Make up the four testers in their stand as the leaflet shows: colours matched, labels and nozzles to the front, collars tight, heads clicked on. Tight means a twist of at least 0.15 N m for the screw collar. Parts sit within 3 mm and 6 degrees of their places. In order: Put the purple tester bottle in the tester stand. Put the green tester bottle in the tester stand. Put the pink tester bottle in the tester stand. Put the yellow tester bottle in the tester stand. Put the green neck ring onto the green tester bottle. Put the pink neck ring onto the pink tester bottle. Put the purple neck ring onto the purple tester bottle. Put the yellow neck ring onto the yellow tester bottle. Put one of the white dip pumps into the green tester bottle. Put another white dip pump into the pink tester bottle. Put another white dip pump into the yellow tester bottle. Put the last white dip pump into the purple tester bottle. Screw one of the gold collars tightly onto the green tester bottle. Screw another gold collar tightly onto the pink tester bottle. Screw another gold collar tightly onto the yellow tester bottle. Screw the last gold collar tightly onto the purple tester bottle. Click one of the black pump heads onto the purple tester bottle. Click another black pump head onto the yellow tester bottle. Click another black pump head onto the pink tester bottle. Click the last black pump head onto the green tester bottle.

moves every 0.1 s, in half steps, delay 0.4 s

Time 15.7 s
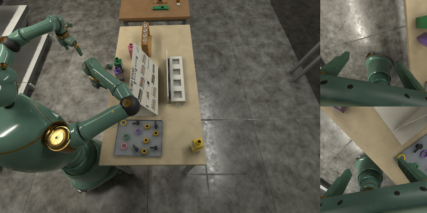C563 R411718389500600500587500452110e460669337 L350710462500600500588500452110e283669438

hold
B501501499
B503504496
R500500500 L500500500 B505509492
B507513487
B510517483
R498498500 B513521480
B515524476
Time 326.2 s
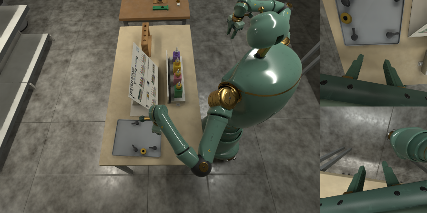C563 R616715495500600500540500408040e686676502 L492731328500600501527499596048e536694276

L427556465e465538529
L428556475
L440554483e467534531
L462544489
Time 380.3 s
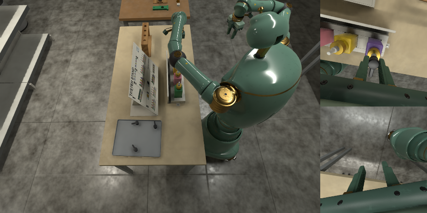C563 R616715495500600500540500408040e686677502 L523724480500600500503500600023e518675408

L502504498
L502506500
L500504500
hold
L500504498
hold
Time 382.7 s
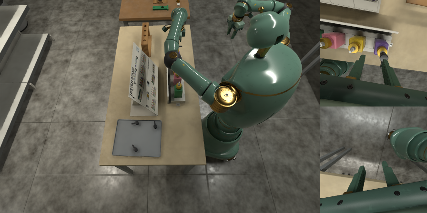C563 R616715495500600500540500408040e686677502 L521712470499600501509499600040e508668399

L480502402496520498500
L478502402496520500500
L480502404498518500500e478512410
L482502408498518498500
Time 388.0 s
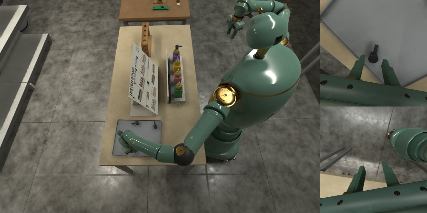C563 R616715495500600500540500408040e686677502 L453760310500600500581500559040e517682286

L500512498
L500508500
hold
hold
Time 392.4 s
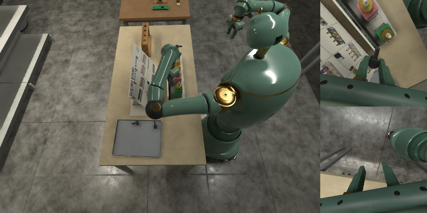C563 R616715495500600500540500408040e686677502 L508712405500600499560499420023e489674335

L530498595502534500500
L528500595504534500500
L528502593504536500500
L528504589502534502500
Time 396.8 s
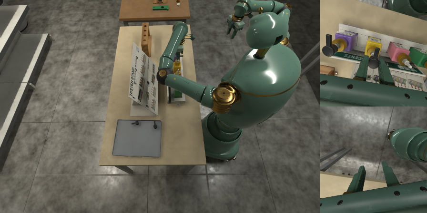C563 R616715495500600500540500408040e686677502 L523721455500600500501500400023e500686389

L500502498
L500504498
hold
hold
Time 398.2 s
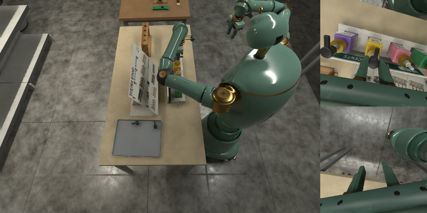C563 R616715495500600500540500408040e686677502 L523723455500600500501500400023e500687389

L500514498
L500516498
L498518498
hold
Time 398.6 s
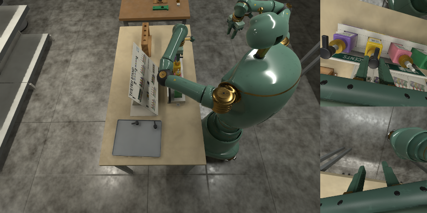C563 R616715495500600500540500408040e686677502 L523724455500600500501500400023e500688389

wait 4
L498514498
L500510498
L500506498
L500500498
L500496498
L500494500
hold
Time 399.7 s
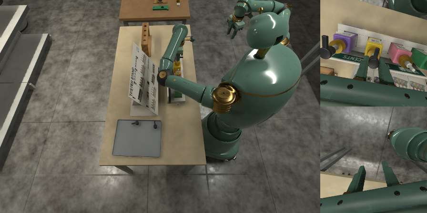C563 R616715495500600500540500408040e686677502 L523724455500600500501500400023e500688389

hold
hold
hold
hold
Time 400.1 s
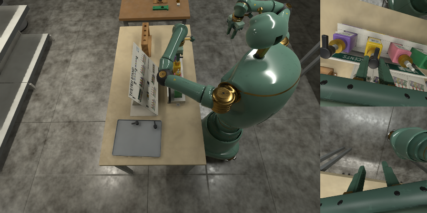C563 R616715495500600500540500408040e686677502 L523724455500600500501500400023e500688389

hold
L502502498
hold
L500502498
L500502498
L500502500
hold
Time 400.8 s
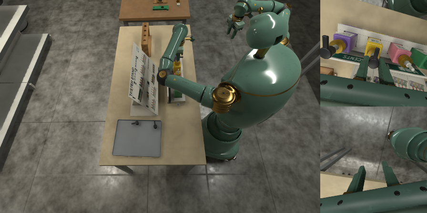C563 R616715495500600500540500408040e686677502 L523724455500600500501500400023e500688389

hold
L500504500500500500517
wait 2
L500498498
L500498498
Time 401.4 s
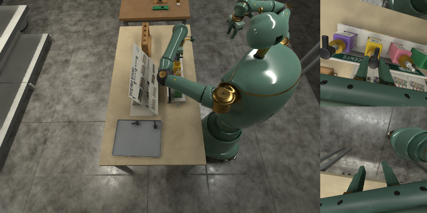C563 R616715495500600500540500408040e686677502 L523724455500600500501500400023e500688389

hold
hold
L500486500
L500468500
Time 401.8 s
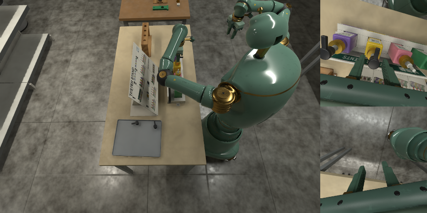C563 R616715495500600500540500408040e686677502 L523724455500600500501500400040e500688389

L498446494
L494436480
L483456448500498498500
L474486415500496498500e462496423
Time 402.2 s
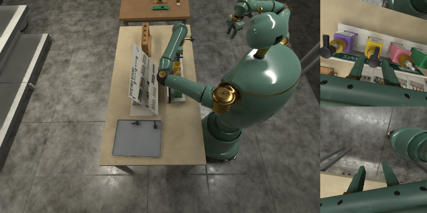C563 R616715495500600500540500408040e686677502 L523722455500600500501500400040e500687389

L470498403500496498500
L470500403
L472500403498498498500
L474500403498496496500
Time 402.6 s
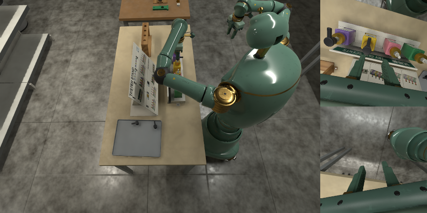C563 R616716495500600500540500408040e686677502 L520712447500600500502500400040e497678384

L476502405498496496500
L476504407498496498500e494510406
L476506409498496498500
L474508409
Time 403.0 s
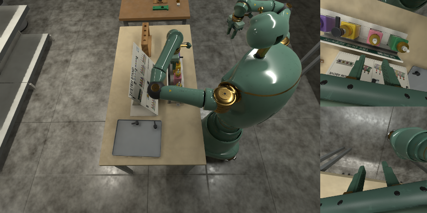C563 R616716495500600500540500408040e686677502 L514712426501600501504501400040e490679363

L474506407500498496500
L472502407500496496500
L470508405498496496500
L468516407498496496500
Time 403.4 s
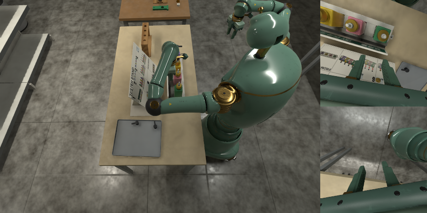C563 R616715495500600500540500408040e686677502 L508713406503600501507501400040e488680342

L466522409500494494500
L466526411500494494500
L468528411500494494500
L468530413500494492500
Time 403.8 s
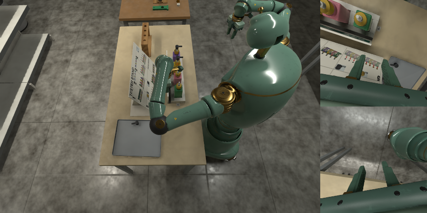C563 R616715495500600500540500408040e686677502 L502715386506600502510501400040e493680319

L468532415500496492500
L468534417500496492500
L466534421500494492500
L461532425500494494500e530494477
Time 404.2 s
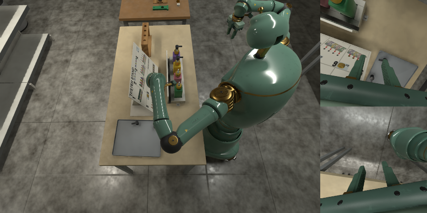C563 R616715495500600500540500408040e686677502 L494721366511599503515501401040e505676297

L453538431500496492500
L443542443500496490500
L433546465500498490500
L426548489500500490500
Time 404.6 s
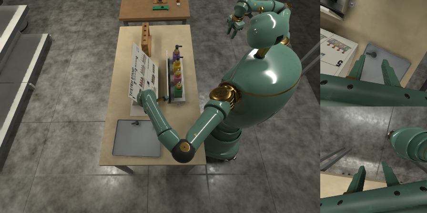C563 R616715495500600500540500408040e686677502 L487728348518598504518501402040e516670287

L422550496500500492500
L422548500502500492500
L428548511502500492500
L438546523500500494500
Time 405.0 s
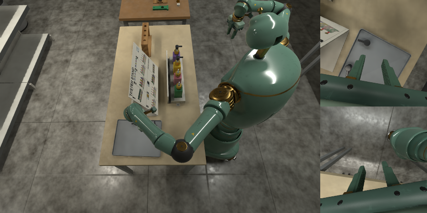C563 R616715495500600500540500408040e686677502 L473738338526597505521500402040e515672288

L457538537500500498500
L477528548e475518548
L487524548
L489524546
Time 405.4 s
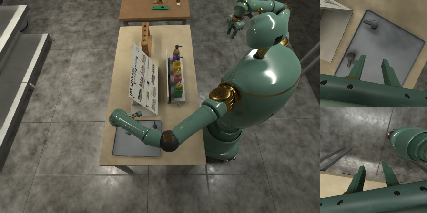C563 R616715495500600500540500408040e686677502 L457749339533594507521500402040e503681300

L491526540
L493522530500500500500
L500514516
L504508504
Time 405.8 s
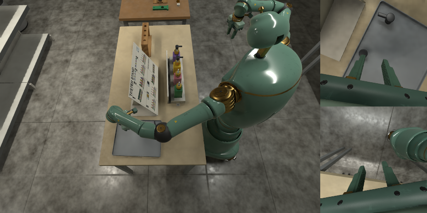C563 R616715495500600500540500408040e686677502 L452755348534594507521500402040e497687312

hold
hold
hold
hold
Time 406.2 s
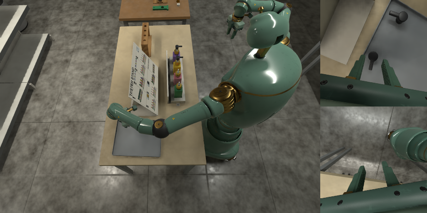C563 R616715495500600500540500408040e686677502 L451760353534594507521500402040e495690318

L502502500
L504504502500500500503
L506506502
L506508502
L508510502
L508512502500500500497
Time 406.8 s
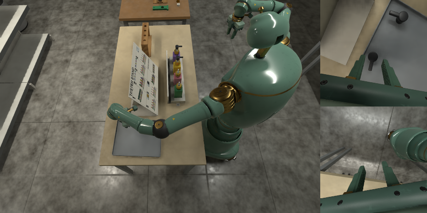C563 R616715495500600500540500408040e686677502 L451760353534594507521500402040e495690317

L506512502
L506510502
L504506502
L502502500
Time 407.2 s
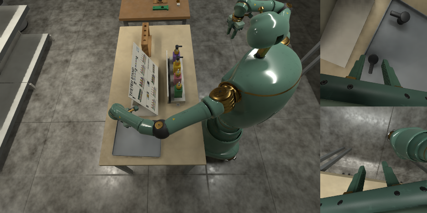C563 R616715495500600500540500408040e686677502 L452762354534594507521500402043e495691317

L502502500
hold
hold
L502500500500500500492
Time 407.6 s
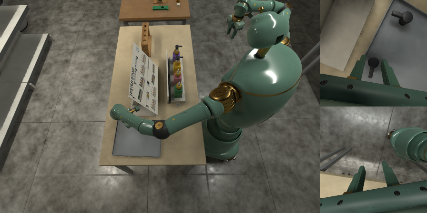C563 R616715495500600500540500408040e686677502 L453765354534594507521500402037e495692317

hold
L500500498500500500492
hold
L500500500500500500492
hold
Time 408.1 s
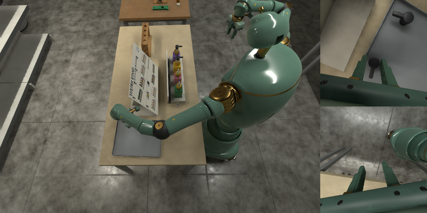C563 R616715495500600500540500408040e686677502 L454765354533594507521500402029e495692317

L502500500500500500492
hold
hold
L500492498
L498480496
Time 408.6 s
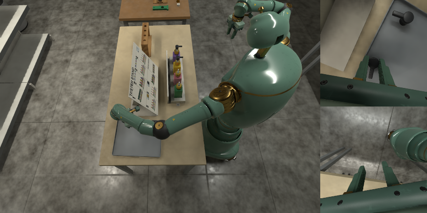C563 R616715495500600500540500408040e686677502 L454765354533594507521500402023e495692317

L496466492
L496456484500498500500
L501454456500494500500
L509458432500488500500
L525456432498480502500
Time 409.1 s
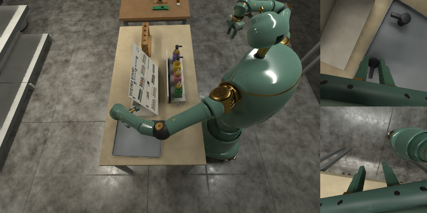C563 R616715495500600500540500408040e686677502 L453762354533594507521500402023e495691316

L541452445496472504500
L551454467494468504500
L556458485494466504500e551462441
L556464495496466506500
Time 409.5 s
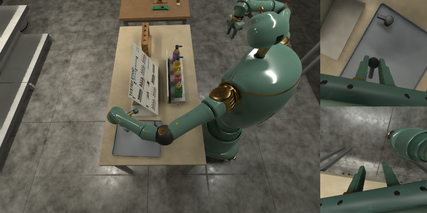C563 R616715495500600500540500408040e686677502 L454752343532594509528500404023e499685308

L554466499498466506500
L554466499498466504500e549472461
L554466501498466504500
L548470507498466504500
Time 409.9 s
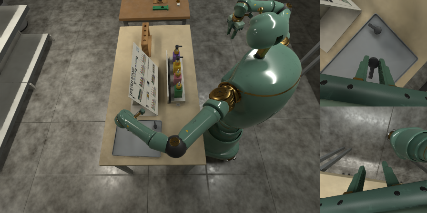C563 R616716495500600500540500408040e686677502 L466743337524596512550498414023e509675293

L542474513496464502500
L534476517496464502500
L530478521498466502500
L523480526498466502500
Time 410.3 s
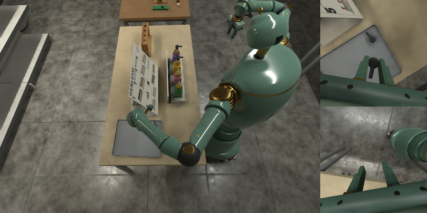C563 R616715495500600500540500408040e686677502 L477735337516598515571499430023e521669284

L519482530498464502500
L517480534498464500500e498496502
L517480536498466500500
L515484538498466502500
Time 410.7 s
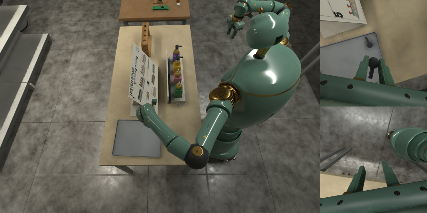C563 R616715495500600500540500408040e686677502 L484731341510598516587499451023e527664280

L515486538500464502500
L515486538500464502500
L515484538500466500500
L513484540500466500500
